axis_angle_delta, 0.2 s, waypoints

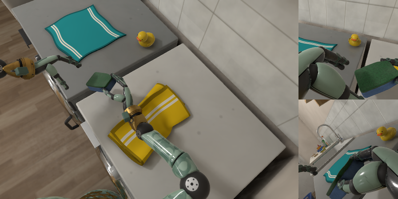R 500 -36 108, 18 98 -9, 98 -18 0, 50, tips 13 34 104, 19 96 101, 3 98 104. L 514 78 138, -10 -76 -65, -99 11 3, 80, tips 13 7 104, 18 -86 105, 3 -85 105. Camera 191 -200 710, 44 2 -90, 15 -99 6

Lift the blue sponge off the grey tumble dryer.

right position: 0.0 0.0 0.0; rotation: 0.72 -0.01 0.70 0.1; gripper: 3.5; thumb: 0.1 0.4 -0.1; index: 0.0 -0.2 0.1; middle: 0.0 -0.1 0.0
left position: 1.4 -1.8 -0.2; rotation: -0.89 0.26 -0.37 8.3; gripper: 8.1; thumb: 0.0 0.0 0.1; index: 0.0 -0.1 0.0; middle: 0.0 0.0 0.0
